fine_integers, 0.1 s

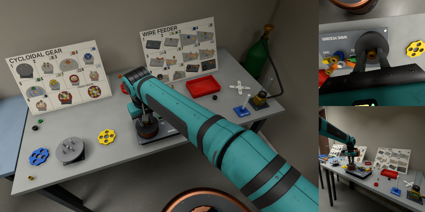R 471 179 107, 0 -1 -100, -21 98 0, 32. Camera 16 186 734, 64 -10 -76, -22 -97 -6
47065,17860,10720,3377,-31204,83,3171

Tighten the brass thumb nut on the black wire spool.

47030,17800,10694,12481,-28805,93,3171
